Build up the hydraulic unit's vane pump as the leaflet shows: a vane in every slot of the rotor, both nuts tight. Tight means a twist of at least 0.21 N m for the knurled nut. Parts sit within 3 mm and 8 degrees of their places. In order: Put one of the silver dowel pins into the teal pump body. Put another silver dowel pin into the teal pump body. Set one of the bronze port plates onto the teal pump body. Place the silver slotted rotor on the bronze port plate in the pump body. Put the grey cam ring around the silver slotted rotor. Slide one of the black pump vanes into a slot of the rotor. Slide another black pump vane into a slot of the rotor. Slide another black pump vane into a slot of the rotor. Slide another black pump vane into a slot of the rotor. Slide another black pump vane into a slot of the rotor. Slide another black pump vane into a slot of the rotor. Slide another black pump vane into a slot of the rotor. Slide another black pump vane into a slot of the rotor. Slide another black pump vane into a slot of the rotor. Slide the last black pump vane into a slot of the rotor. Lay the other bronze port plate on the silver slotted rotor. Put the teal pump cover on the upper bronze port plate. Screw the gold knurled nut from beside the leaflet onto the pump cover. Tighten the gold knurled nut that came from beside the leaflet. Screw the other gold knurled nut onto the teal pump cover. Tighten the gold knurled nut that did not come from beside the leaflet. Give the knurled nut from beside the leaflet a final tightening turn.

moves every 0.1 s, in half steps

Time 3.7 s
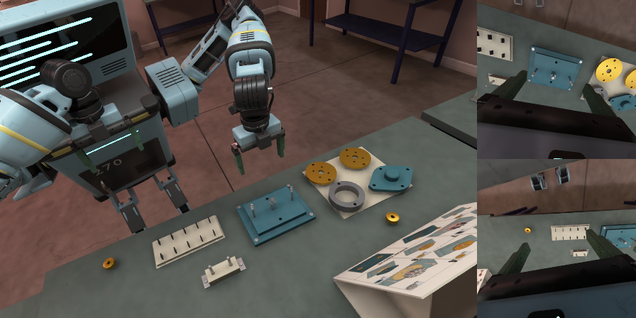C542 R407598368500600500585500553110e361573314 L495626374500600501592500540110e495551448

L488524462498504501500e510516464
L492514479e510514481
L497506493e509512495
L499502498
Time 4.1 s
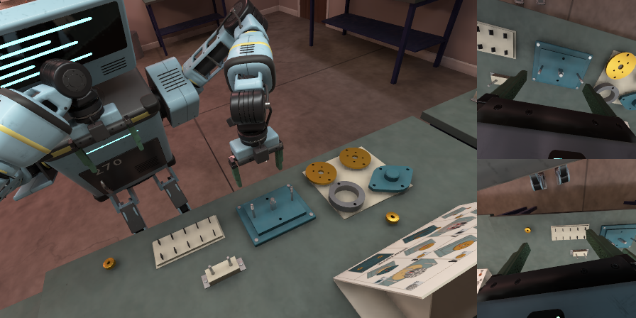C542 R407598368500600500585500553110e361573314 L493629369500600500592500538110e497554443

hold
hold
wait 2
L503498503
L508496505499498498500
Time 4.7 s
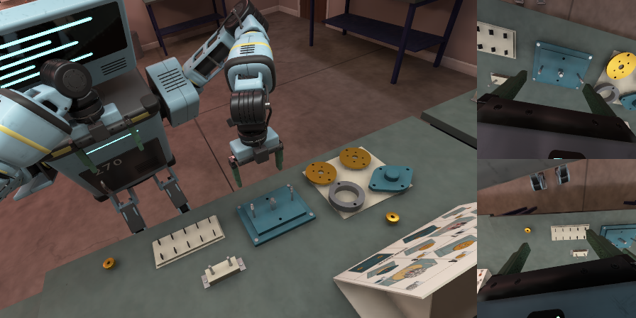C542 R407598368500600500585500553110e361573314 L493629369500600500592500538110e497554443

L516494509497496499500
L520494514497494499500
L525492521497492499500e500500528
L528490524496492500500e499498532
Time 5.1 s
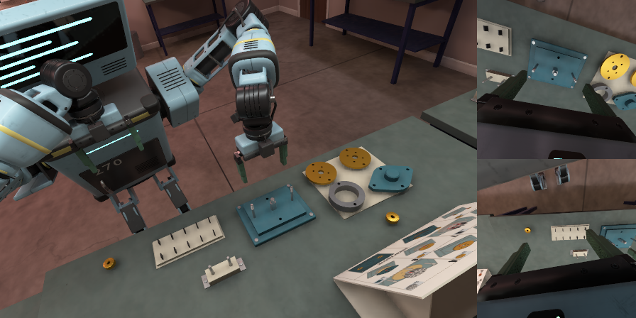C542 R407598368500600500585500553110e361573314 L498628372501600498591500542110e497554448

L533490526495490498500e501502538
L537490531495488498500e501506542
L537490535494488500500e501510549
L538490539494488500500e503512552
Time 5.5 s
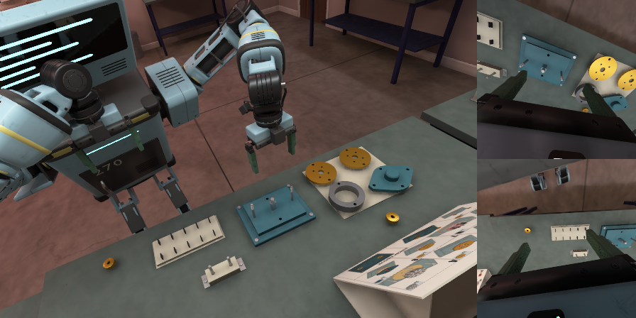C542 R407598368500600500585500553110e361574314 L505626379502600494587502549110e498556458

L537494542494488500500e503516554
L536498544492486501500e502522557
L534502545491486504500e501528559
L531506544491486505500e502532557
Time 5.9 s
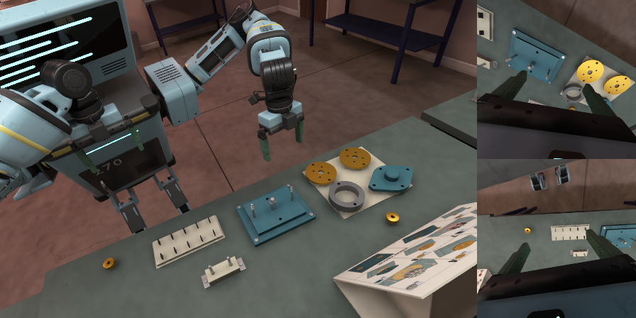C542 R407598368500600500585500553110e361573314 L513625388501599487582506558110e498561470

L529512543491488505500e501540555
L521518539489488506500e501546553
L515524535488490509500e502554551
L510526526489492511500e504556545
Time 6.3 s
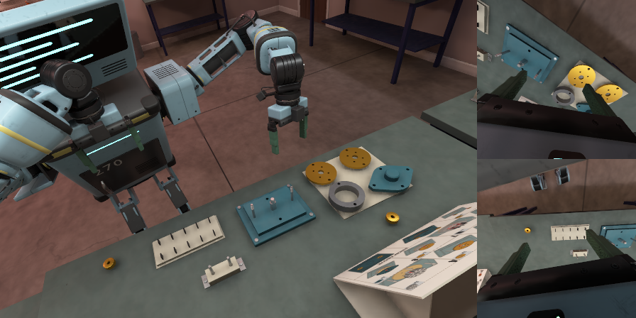C542 R407598368500600500585500553110e361574314 L518629397497598479576516564110e499571482

L503532518489494511500e507564536
L495536508487498511500
L485536493484502514500
L470524466475508518500e511578511
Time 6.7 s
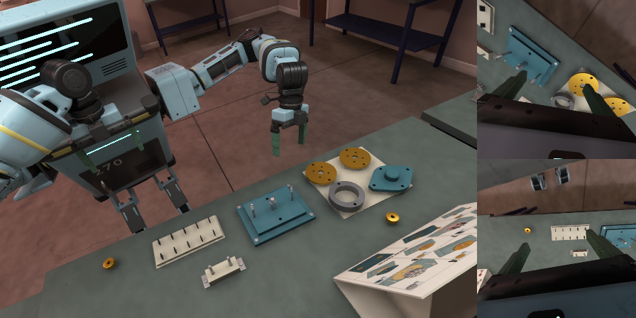C542 R407598368500600500585500553110e361573314 L517636398488594469572529563110e500585489

L453508437463514522500e515590499
L443490415453520524500e515588484
L434476403449524523500e515584473
L432462404450524521500e516576458
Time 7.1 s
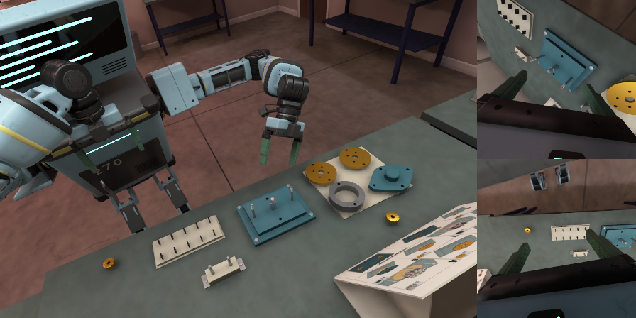C542 R407598368500600500585500553110e361574314 L505635382467576444572558538110e503605486

L440456409457522516500e516566447
L453462419469516514500e516554441
L459464424476514511500e515544432
L457462424480516510500e513534427
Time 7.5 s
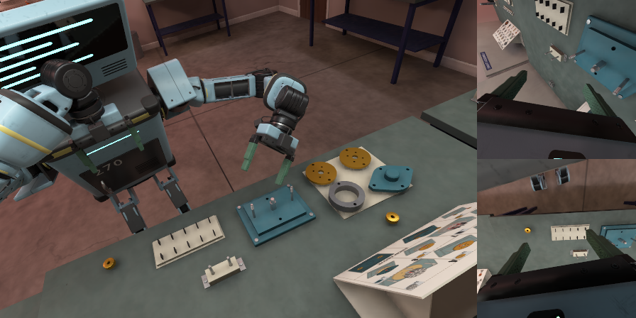C542 R407598368500600500585500553110e361574314 L494626363451556433568572511110e507617473

L449462425483516506500e513524420
L443474427491516505500e512516417
L444498436507516506500e508506412
L447520443518516504500e505496411
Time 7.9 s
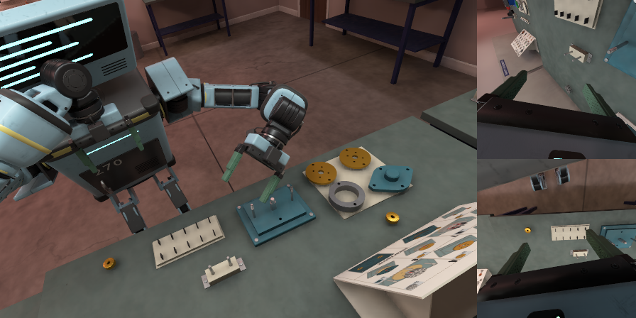C542 R407598368500600500585500553110e361573314 L482621348440550438565576499110e509621454

L447534449527514498500e503488411
L446534454531512493500e498478409
L450526459530512489500e493468413
L454526464529510485500e491462418
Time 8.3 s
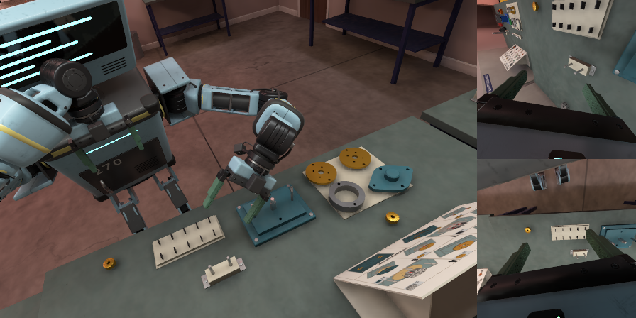C542 R407598368500600500585500553110e361573314 L471628337437564456568572508110e509616435

L460526468529508481500e488458421
L469520473528506477500e485452426
L475516477527504475500e481448432
L482514481524502474500e479450439
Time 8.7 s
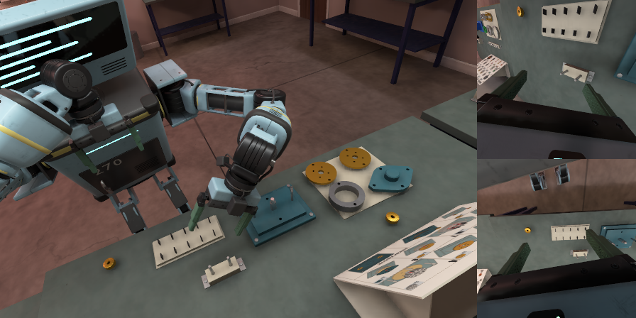C542 R407598368500600500585500553110e361573314 L463633331447581475580557519110e506607419

L489506483521500471500e477446444
L497506486521498471500e475450452
L501498487517496472500e475448456
L507500489515496473500e476454464
